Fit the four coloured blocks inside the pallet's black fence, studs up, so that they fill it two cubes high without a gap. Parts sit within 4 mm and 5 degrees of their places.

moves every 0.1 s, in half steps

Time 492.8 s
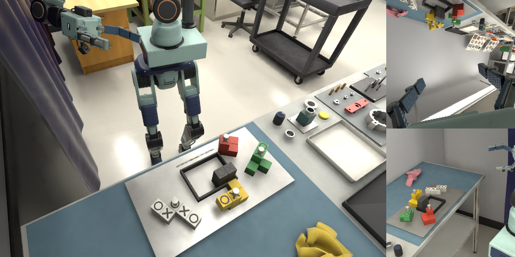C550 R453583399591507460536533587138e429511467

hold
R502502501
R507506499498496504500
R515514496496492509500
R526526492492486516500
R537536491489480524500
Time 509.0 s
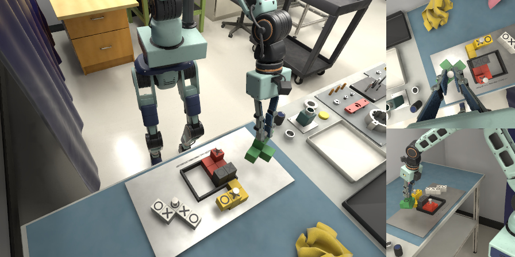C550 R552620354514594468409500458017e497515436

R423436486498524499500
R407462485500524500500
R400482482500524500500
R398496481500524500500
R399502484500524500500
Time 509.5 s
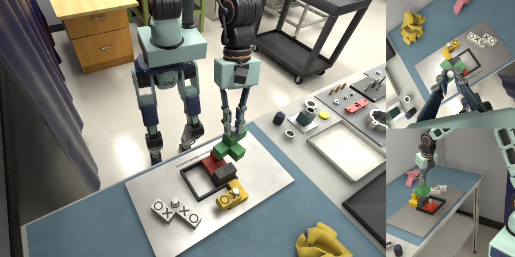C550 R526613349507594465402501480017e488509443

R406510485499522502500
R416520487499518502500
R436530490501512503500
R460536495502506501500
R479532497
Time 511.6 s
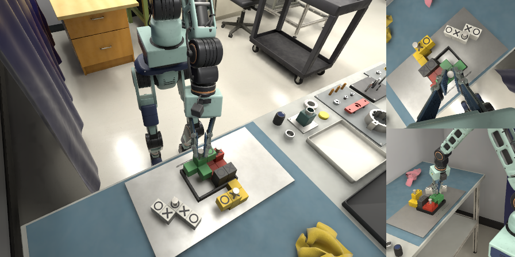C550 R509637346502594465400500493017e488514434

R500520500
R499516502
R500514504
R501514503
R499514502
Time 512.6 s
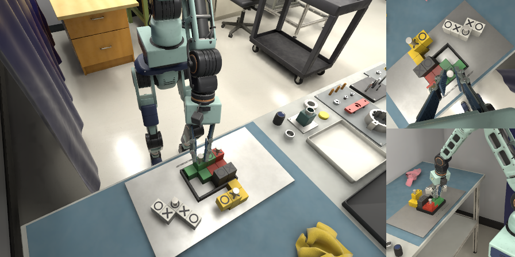C550 R509644347502594465400500493030e490517430

hold
hold
hold
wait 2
R500482500
R502464496500496500500e479486512
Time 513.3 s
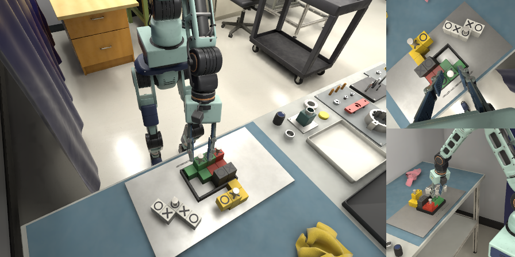C550 R509641346502594465400500493042e489516431

R510450487498484499500
R520448476498474499500
R531456462500462500500
R541468451498454499500
R546484444499450497500
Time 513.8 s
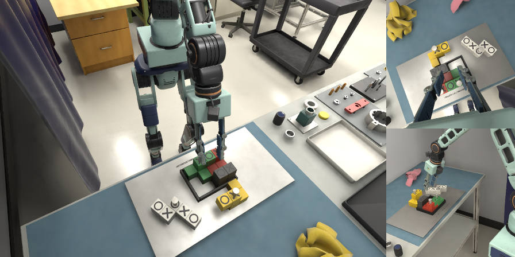C550 R517630337514593467408500461042e480516429

R549492443499450497500
R549500443496452498500
R548502445496452498500
R543506450497460496500
R536510455497472496500
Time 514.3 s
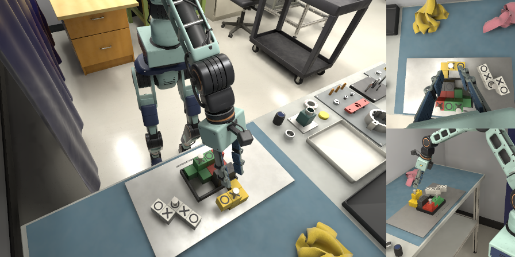C550 R529630322528593475432500427042e474530413

R526512468498484499500
R518514480498492499500
R509510491
hold
hold
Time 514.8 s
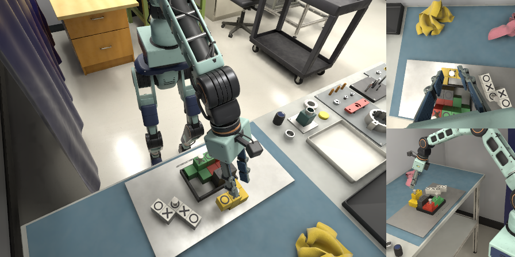C550 R533632318530592476437500423042e476537408

hold
R501516498
R501532498
R501540498
R500536500
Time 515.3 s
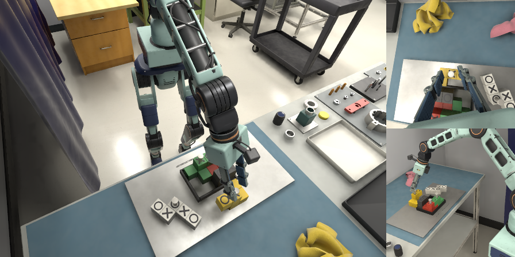C550 R533639318530592476436500423042e476539406

R501530503
R502522501
R500512500
hold
hold
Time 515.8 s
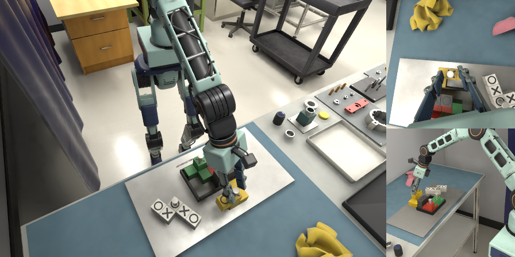C550 R533643318530592475436500423042e476541405

R500500500500500500460
R502500501500500500460
R502500501500500500460
R500500500
hold
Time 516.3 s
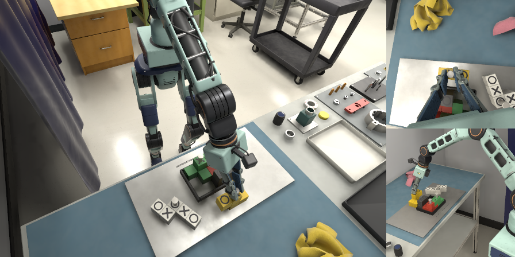C550 R533643318530592476436500423018e476541405

hold
hold
hold
hold
hold
R500482500
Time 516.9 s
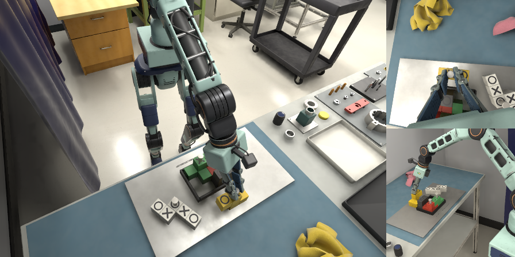C550 R533643318530592476436500423017e476541405

R500464500500502500500
R499448502500514500500
R496444503500528500500
R493448506500542500500
R487450505500552500500
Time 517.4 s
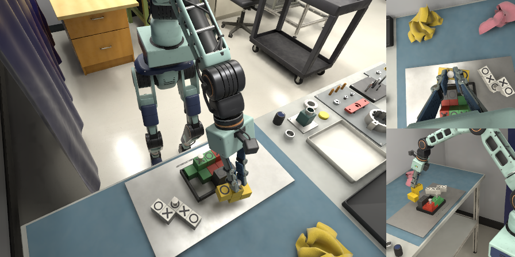C550 R532630319523592469419500441017e480532412

R482456509502556501500
R479460512502558501500
R474464514500560500500
R467472518499558502500
R461480522501558503500
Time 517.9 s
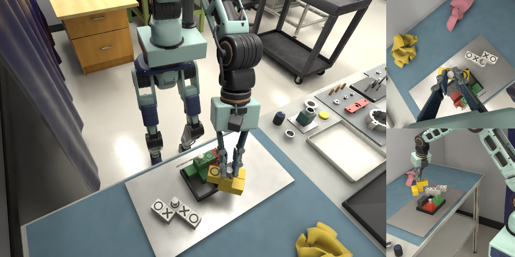C550 R524621323503592461400500492017e492523424

R462488524502558501500
R460494525500560500500
R458498524500558500500
R459500523500556500500
R463502522500552500500
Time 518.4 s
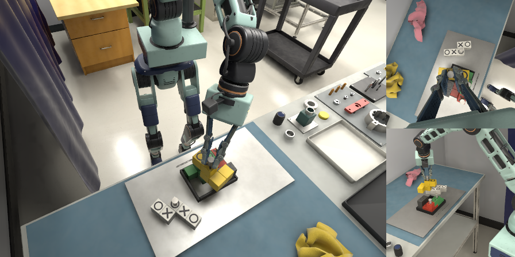C550 R513620329483592466411500545017e500521430

R466506521500540500500
R468508521502528501500
R473510516502516501500
R483512512500508500500
hold
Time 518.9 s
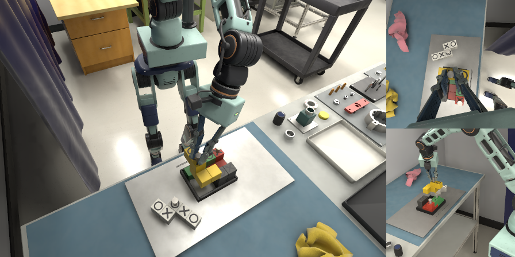C550 R506623333476592470421500562017e503521431

R499500502
hold
hold
R500506500e495502496
R497514501499500502500e498504495
R497520501
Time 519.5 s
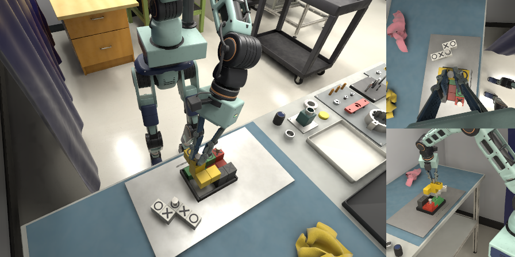C550 R506625333475592470422499562017e502521430

R502522501
R502524501
R500528500
R499530502
R501528503
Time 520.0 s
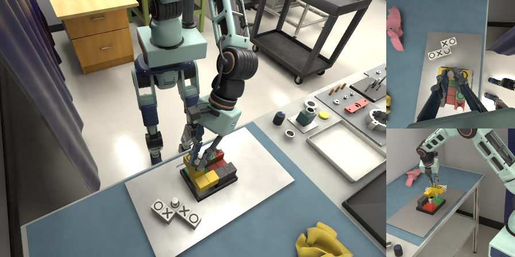C550 R506632333475592470421499562017e504524428

R500528504
R501526503
R501522503
R501518503
R499518502
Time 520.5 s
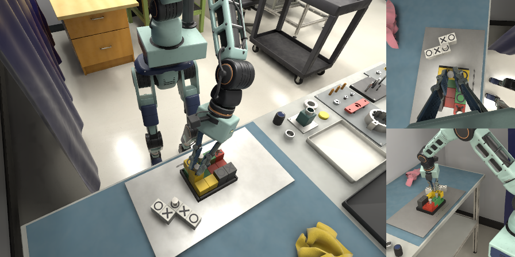C550 R506639334475592470421499562017e506526426

R497516501
R497514501
R498512499
hold
hold
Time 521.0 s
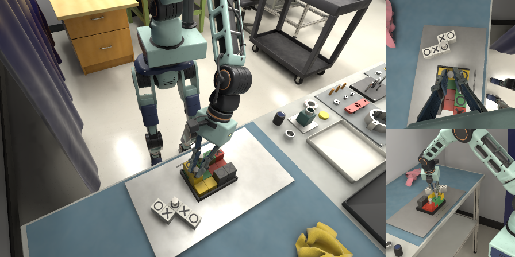C550 R506643334475592469422500562017e507528425

R500504500500500500525
hold
hold
hold
hold
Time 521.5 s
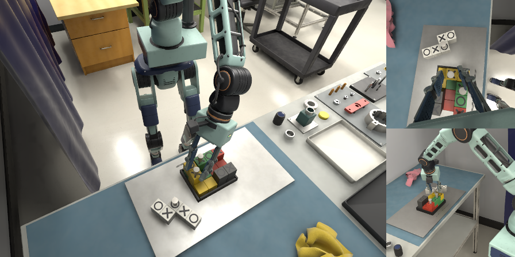C550 R506643334475592469422500562042e507528425

hold
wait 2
R498486499
R497468496
R486454482500498500500
R475454464501498498500
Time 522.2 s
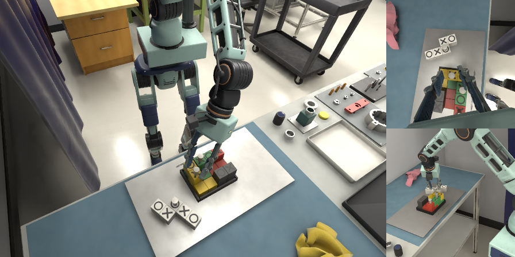C550 R505637332475592469421500561042e505526426

R458470443501496498500
R449486430503494499500
R453500431
R462508445501498498500
R476514467
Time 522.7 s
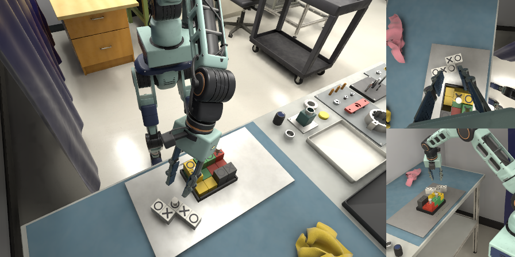C550 R493634316478593471419499559042e497533415

R484514482498498499500
R494510493
R501502498
hold
hold
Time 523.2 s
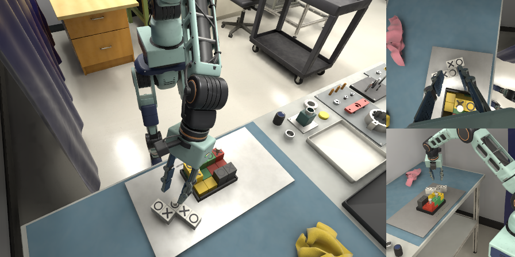C550 R491636314478593470419500558042e495534413

R500514500
R500530500
R500546500
R500550500
R500546500
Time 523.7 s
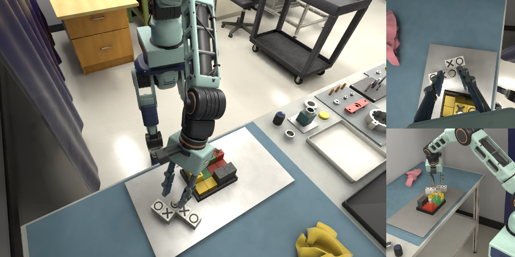C550 R491644314478593470419500558042e497538411

R500536500
R500526500
R500520500
hold
R499502502
